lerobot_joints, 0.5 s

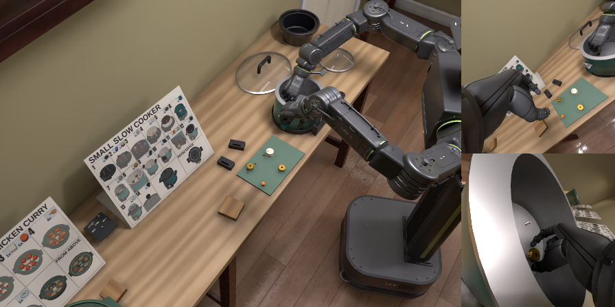R joints 89 45 -103 90 104 -38 -48, 584 -136 69, 27 -4 -96, 18 98 1, 15, tips 2 19 105, 25 56 106, 6 37 58, -8 35 52, -18 34 46. L joints 129 50 -112 94 107 -61 13, 563 199 320, -1 -1 -100, -87 49 0, 20, tips 13 -17 104, 13 -62 105, 6 -37 62, -9 -34 55, -19 -34 49. Torso joints 732. Base. Camera 569 1144 1399, 12 -59 -80, -98 -19 0
{"right_j1.pos": 89.1, "right_j2.pos": 44.7, "right_j3.pos": -102.9, "right_j4.pos": 89.8, "right_j5.pos": 104.3, "right_j6.pos": -38.1, "right_j7.pos": -48.1, "right_grip.pos": 19, "right_thumb_x.pos": 1.7, "right_thumb_y.pos": 19.3, "right_thumb_z.pos": 105.3, "right_index_x.pos": 24.6, "right_index_y.pos": 56.3, "right_index_z.pos": 105.6, "right_middle_x.pos": 5.7, "right_middle_y.pos": 37.5, "right_middle_z.pos": 57.5, "right_ring_x.pos": -8.0, "right_ring_y.pos": 35.0, "right_ring_z.pos": 52.1, "right_little_x.pos": -18.0, "right_little_y.pos": 33.9, "right_little_z.pos": 46.4, "left_j1.pos": 128.9, "left_j2.pos": 49.8, "left_j3.pos": -112.2, "left_j4.pos": 94.1, "left_j5.pos": 107.2, "left_j6.pos": -60.5, "left_j7.pos": 13.1, "left_grip.pos": 24, "left_thumb_x.pos": 12.9, "left_thumb_y.pos": -16.9, "left_thumb_z.pos": 104.0, "left_index_x.pos": 13.0, "left_index_y.pos": -61.7, "left_index_z.pos": 105.3, "left_middle_x.pos": 5.6, "left_middle_y.pos": -36.7, "left_middle_z.pos": 62.0, "left_ring_x.pos": -8.6, "left_ring_y.pos": -34.0, "left_ring_z.pos": 55.4, "left_little_x.pos": -18.6, "left_little_y.pos": -33.6, "left_little_z.pos": 49.3, "t1.pos": 732.3, "forward.pos": 0.0, "left.pos": 0.0, "turn_left.pos": 0.0}

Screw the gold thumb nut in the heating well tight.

{"right_j1.pos": 89.1, "right_j2.pos": 44.7, "right_j3.pos": -102.9, "right_j4.pos": 89.8, "right_j5.pos": 104.3, "right_j6.pos": -38.1, "right_j7.pos": -48.0, "right_grip.pos": 0, "right_thumb_x.pos": 10.7, "right_thumb_y.pos": 34.8, "right_thumb_z.pos": 104.2, "right_index_x.pos": 20.0, "right_index_y.pos": 39.9, "right_index_z.pos": 101.1, "right_middle_x.pos": 5.7, "right_middle_y.pos": 37.5, "right_middle_z.pos": 56.9, "right_ring_x.pos": -8.1, "right_ring_y.pos": 35.0, "right_ring_z.pos": 52.2, "right_little_x.pos": -17.9, "right_little_y.pos": 33.9, "right_little_z.pos": 46.5, "left_j1.pos": 128.9, "left_j2.pos": 49.8, "left_j3.pos": -112.2, "left_j4.pos": 94.2, "left_j5.pos": 107.2, "left_j6.pos": -60.5, "left_j7.pos": 13.1, "left_grip.pos": 24, "left_thumb_x.pos": 13.5, "left_thumb_y.pos": -16.3, "left_thumb_z.pos": 104.0, "left_index_x.pos": 13.8, "left_index_y.pos": -61.3, "left_index_z.pos": 105.3, "left_middle_x.pos": 5.7, "left_middle_y.pos": -36.7, "left_middle_z.pos": 62.1, "left_ring_x.pos": -8.7, "left_ring_y.pos": -34.0, "left_ring_z.pos": 55.4, "left_little_x.pos": -18.5, "left_little_y.pos": -33.6, "left_little_z.pos": 49.4, "t1.pos": 732.3, "forward.pos": 0.1, "left.pos": 0.0, "turn_left.pos": 0.0}
